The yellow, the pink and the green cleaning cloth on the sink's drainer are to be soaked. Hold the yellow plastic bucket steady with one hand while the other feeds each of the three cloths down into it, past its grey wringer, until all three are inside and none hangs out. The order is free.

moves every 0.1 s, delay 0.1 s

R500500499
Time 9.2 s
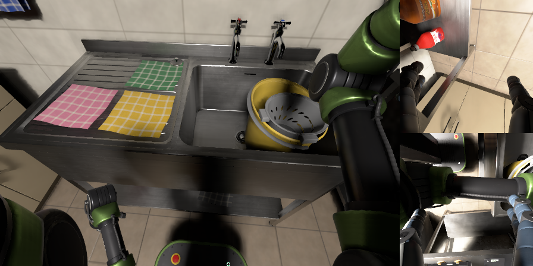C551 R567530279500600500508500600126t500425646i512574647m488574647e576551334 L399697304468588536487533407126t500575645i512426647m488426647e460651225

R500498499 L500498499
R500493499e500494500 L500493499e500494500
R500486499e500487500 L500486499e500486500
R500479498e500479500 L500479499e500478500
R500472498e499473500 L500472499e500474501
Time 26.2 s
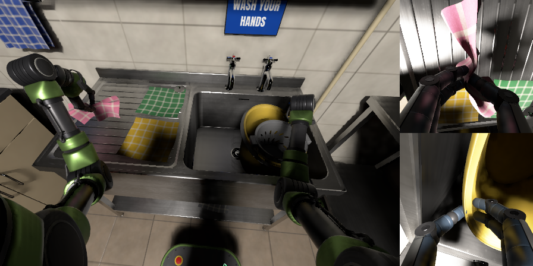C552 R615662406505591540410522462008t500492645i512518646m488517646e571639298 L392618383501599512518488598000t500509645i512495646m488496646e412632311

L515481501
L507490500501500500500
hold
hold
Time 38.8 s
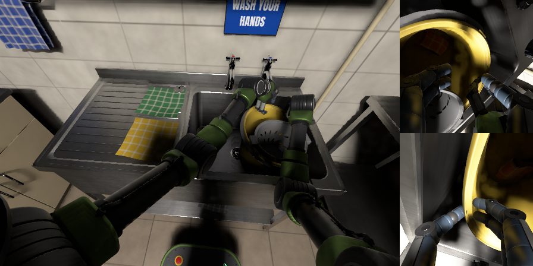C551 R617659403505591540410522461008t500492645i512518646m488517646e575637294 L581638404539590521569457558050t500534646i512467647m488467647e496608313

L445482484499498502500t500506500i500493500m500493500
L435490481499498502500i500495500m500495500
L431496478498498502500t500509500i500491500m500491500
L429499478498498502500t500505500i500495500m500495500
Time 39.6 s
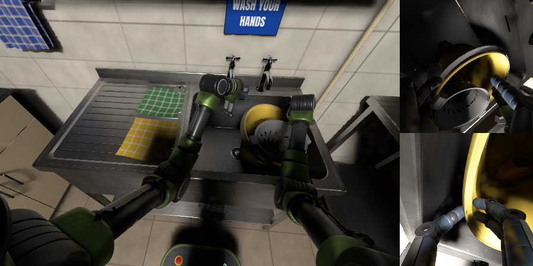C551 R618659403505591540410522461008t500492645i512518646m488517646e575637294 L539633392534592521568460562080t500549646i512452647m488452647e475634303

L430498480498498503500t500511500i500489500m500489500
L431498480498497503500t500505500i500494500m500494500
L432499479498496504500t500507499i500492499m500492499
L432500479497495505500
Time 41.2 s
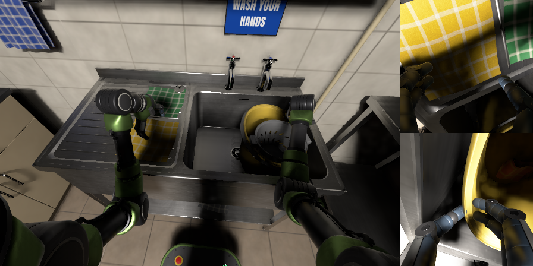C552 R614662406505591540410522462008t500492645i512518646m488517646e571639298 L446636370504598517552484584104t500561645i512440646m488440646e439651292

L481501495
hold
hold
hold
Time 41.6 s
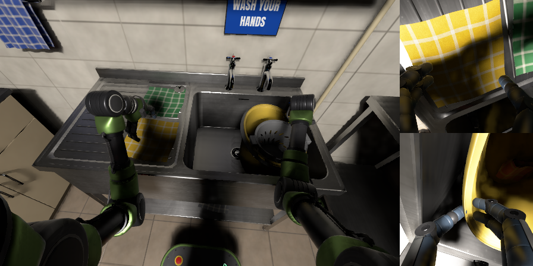C552 R614662406505591540410522462008t500492645i512518646m488517646e571639298 L442637369501599517550485585104t500561645i512440646m488440646e438652292

hold
hold
hold
L500500500
L501500500
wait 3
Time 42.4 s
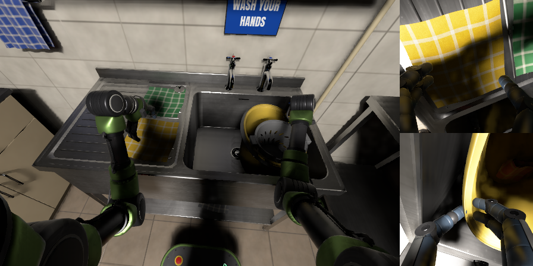C552 R614662406505591540410522462008t500492645i512518646m488517646e571639298 L442637370501599517550485585104t500561645i512440646m488440646e438652292

L500507499497500500500
L500516500494500500500
L502530501489500501500
L503538502487500501500
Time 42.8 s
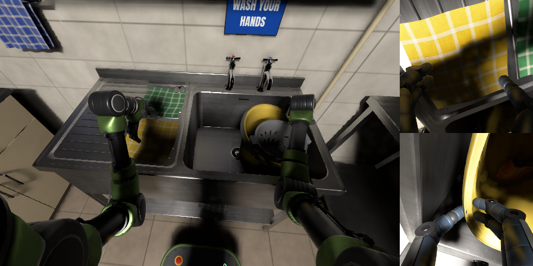C552 R614662406505591540410522462008t500492645i512518646m488517646e571639298 L442641370501599511550490586104t500561645i512440646m488440646e439652292

L503538501488500501500
L501532500492500501500
L500522499
L500514498
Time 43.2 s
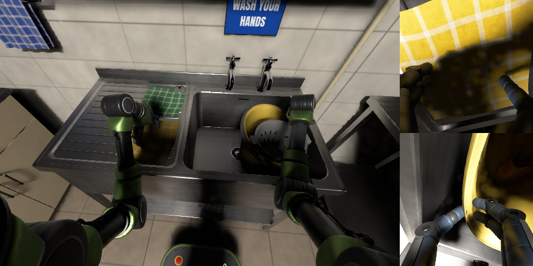C552 R614662406505591540410522462008t500492645i512518646m488517646e571639298 L443653370499600499550501586104t500561645i512440646m488440646e440653290

hold
hold
Lm500500501
Lt500499501i500500501
hold
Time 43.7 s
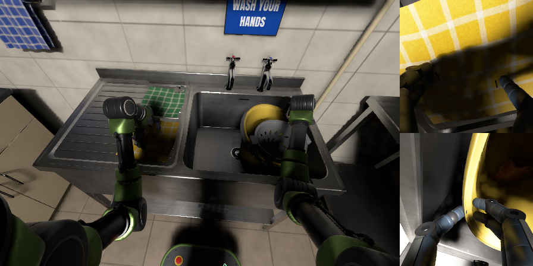C552 R614662406505591540410522462008t500492645i512518646m488517646e571639298 L443654370499600500550500586103t500561645i512440647m488440647e440653289

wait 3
Lt500495500i500504500m500505500
L499503499
Rt500514493 Lt500488500i500511500m500512500
Lt500487500i500512500m500513500
L499503498499500500500t500487500i500512500m500513500
Lt500487500i500512500m500513500
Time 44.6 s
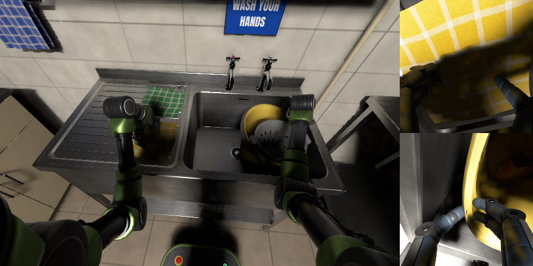C552 R614662406505591540410522462008t500492645i512518646m488517646e571639298 L443653370499600500550501586081t500549645i512451646m488452646e440653290

Lt500487500i500512500m500513500
L500503499t500487500i500512500m500513500
Lt500487500i500512500m500512500
Lt500488500i500512500m500512500
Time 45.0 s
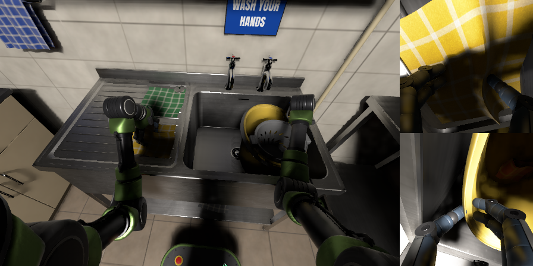C552 R614662406505591540410522462008t500492645i512518646m488517646e571639298 L443653370499600500550501586058t500538645i512462646m488464646e440653290

L499503498t500488501i500512501m500512501
Lt500489501i500512501m500511501
Lt500496500i500505500m500504500
Lt500495500i500506500m500505500
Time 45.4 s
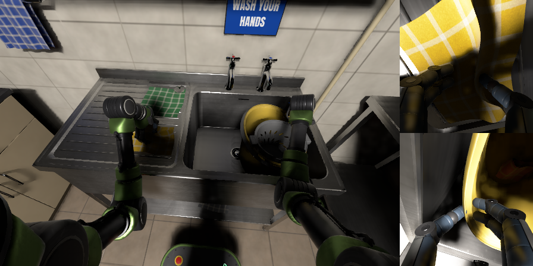C552 R614662406505591540410522462008t500492645i512518646m488517646e571639298 L443653370499600500550501586035t500526645i512474647m488475647e440653290

Lt500495500i500506500m500506500
L499503499t500496500i500505500m500505500
L499503499499500500500t500496501i500505500m500505500
Lt500496501i500505500m500505500
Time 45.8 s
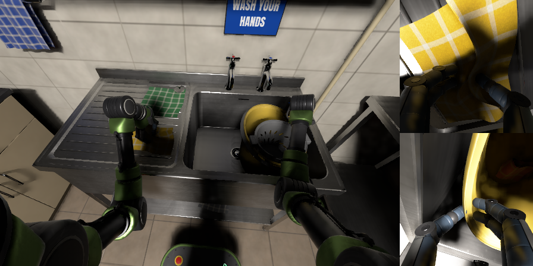C552 R614662406505591540410522462008t500492645i512518646m488517646e571639298 L443653370499600499550501586025t500522645i512480647m488480647e440653290

Li500505500m500505500
Lt500496500i500505500m500505500
L499503498t500495500i500505500m500505500
Li500505500m500505500
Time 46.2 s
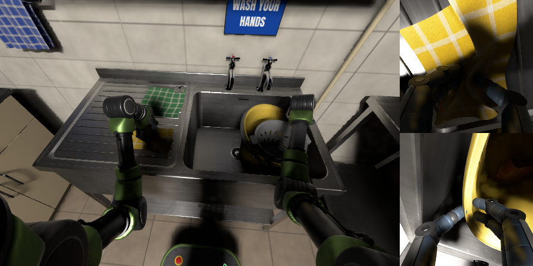C552 R614662406505591540410522462008t500492645i512518646m488517646e571639298 L443653370499600499550501586016t500518645i512485647m488485647e439653290

Lt500496500i500505500m500505500
Lt500496500i500506500m500506500
Lt500501500i500506500
Lt500501500i500506500m500501499
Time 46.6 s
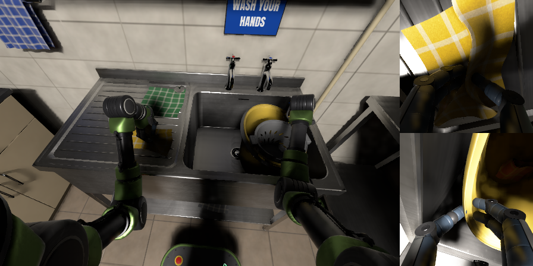C552 R614662406505591540410522462008t500492645i512518646m488517646e571639298 L443653370499600499550501586011t500516646i512491647m488487648e439653290

Li500506500
Li500506500
Li500506500
Lt500498500i500502499m500502500
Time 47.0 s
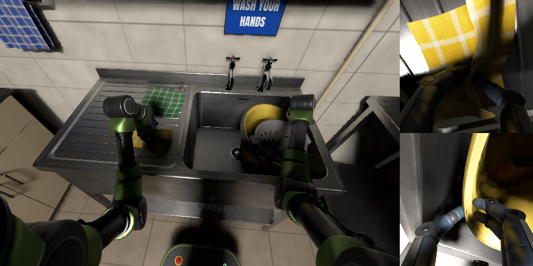C552 R614662406505591540410522462008t500492645i512518646m488517646e571639298 L443653370499600499550501586008t500517645i512496647m488487647e440653290

Lt500492497i500505497m500507498
Lt500486495i500509495m500511496
Lt500486494i500510495m500512495
hold
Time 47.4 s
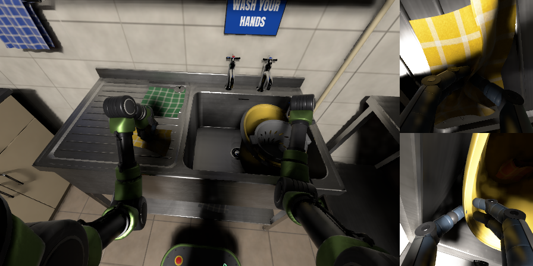C552 R614662406505591540410522462008t500492645i512518646m488517646e571639298 L443653370499600499550501586001t500513644i512498646m488491645e440653290

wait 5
L499499499500500500500
Lt500482491i500514492m500513494
L499497499t500479489i500516491m500516493
L500496499
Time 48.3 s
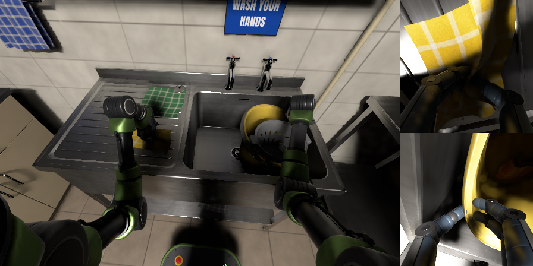C552 R614662406505591540410522462008t500492645i512518646m488517646e571639298 L443653370499600499550501586001t500513644i512498645m488492645e440653290

L500495499i500517491
L500492499
L500487499502500499500
L501476499506500499500
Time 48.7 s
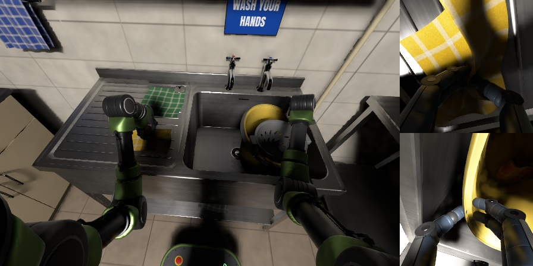C552 R614662406505591540410522462008t500492645i512518646m488517646e571639298 L443651370499600499550501586000t500513644i512498646m488493645e440652291

L503466499510500498500
L506455500515500498500
L509448500519500498500
L512444500521500498500
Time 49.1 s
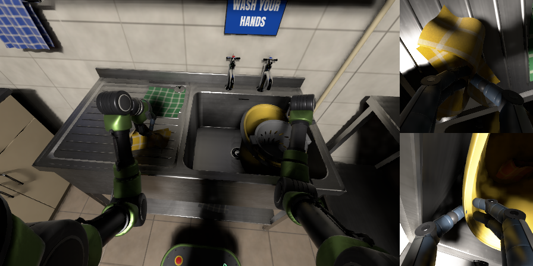C552 R614662406505591540410522462008t500492645i512518646m488517646e571639298 L445638371501599514550487585000t500513644i512498646m488493645e439651293

L516443501521500498500
L522446502520500498500
L527452504519500498500
L525462504516500499500
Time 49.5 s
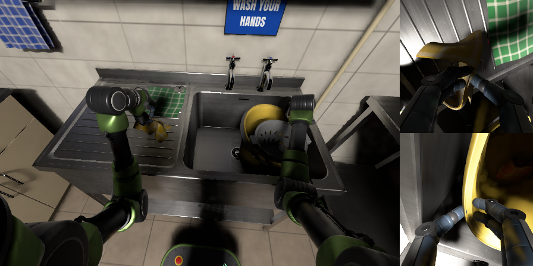C552 R614662406505591540410522462008t500492645i512518646m488517646e571639298 L450622372503594535550468581000t500513644i512498646m488493645e442650296

L520472503511500499500
L512484501
L506492500503500499500
hold
